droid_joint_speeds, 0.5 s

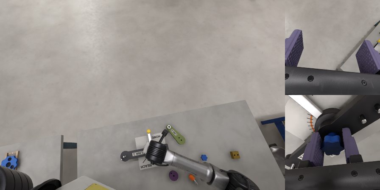R joints 25 25 -87 120 -153 96 92, 210 -40 146, 0 0 -100, -5 -100 0, 34. L joints 70 119 -25 126 -58 69 -7, 282 450 787, 76 -19 -62, -40 -89 -21, 94. Torso joints 625. Base. Head 20 69. Camera 212 19 898, 34 12 -93, 34 -94 0

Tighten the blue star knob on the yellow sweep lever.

[-0.19, -0.02, 0.20, 0.00, -0.11, 0.08, 1.92, 0.73, 0.00, 0.00, 0.00, 0.00, 0.00, 0.00, 0.00, 0.00, -0.001, 0.000, 0.000, 0.000, 0.00, 0.00]
